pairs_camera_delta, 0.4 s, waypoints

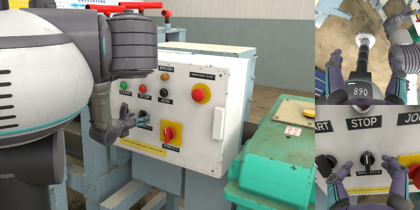R -58 37 956, 55 -24 80, 84 17 -52, 51, tips 0 -32 96, 8 30 97, -8 30 97. L -255 -150 663, -2 95 30, 98 -5 21, 83, tips 0 50 96, 8 -49 97, -8 -49 97. Camera 1280, 2 -95 -30

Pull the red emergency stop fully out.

R: position x=-2 y=+0 z=-2 grip=+6 thumb thumb_x=+0 thumb_y=-3 thumb_z=+0 index index_x=+0 index_y=+4 index_z=+0 middle middle_x=+0 middle_y=+4 middle_z=+0 | L: position x=+0 y=+0 z=+0
